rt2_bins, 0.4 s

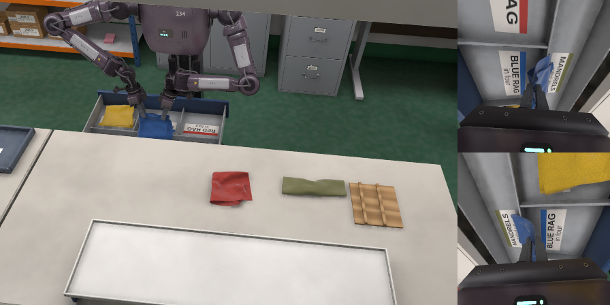R 211 -157 780, 19 28 -94, -98 1 -19, 7. L 215 -59 780, 19 -27 -94, 98 0 19, 7. Base. Camera 1713 338 2130, -69 -4 -72, -9 100 3

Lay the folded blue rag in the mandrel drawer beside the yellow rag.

0 111 128 114 129 143 128 237 111 128 114 128 144 128 237 128 128 128
